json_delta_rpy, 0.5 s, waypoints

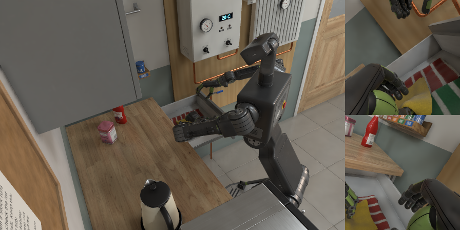R 486 -230 938, 32 37 -88, 86 28 43, 43, tips 15 18 124, 21 76 125, 4 77 125, -12 77 122, -27 78 110. L 487 -98 813, 40 -29 -87, -75 44 -49, 19, tips 15 -30 125, 21 -64 125, 4 -63 125, -13 -62 122, -28 -66 109. Base. Camera -269 1084 2002, 48 -61 -62, -83 -56 -9

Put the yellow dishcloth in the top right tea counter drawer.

{"right": {"thumb": {"thumb_x": 0.1, "thumb_y": -0.2, "thumb_z": 0.0}, "middle": {"middle_x": 0.0, "middle_y": 0.1, "middle_z": 0.0}, "ring": {"ring_x": 0.0, "ring_y": 0.1, "ring_z": 0.0}, "little": {"little_x": -0.1, "little_y": 0.2, "little_z": 0.0}}, "left": {"position": {"x": -4.7, "y": 2.1, "z": -2.3}, "rotation": {"roll": -0.1, "pitch": -0.4, "yaw": 0.0}, "grip": 0.04, "thumb": {"thumb_x": 0.1, "thumb_y": -10.3, "thumb_z": -1.9}, "index": {"index_x": 0.0, "index_y": 6.6, "index_z": -0.9}, "middle": {"middle_x": 0.0, "middle_y": 5.1, "middle_z": -0.9}, "ring": {"ring_x": 0.0, "ring_y": 8.5, "ring_z": 0.0}, "little": {"little_x": -0.1, "little_y": 9.9, "little_z": 0.0}}, "base": {"forward": 0.1, "left": 0.1, "turn_left": 0.0}}
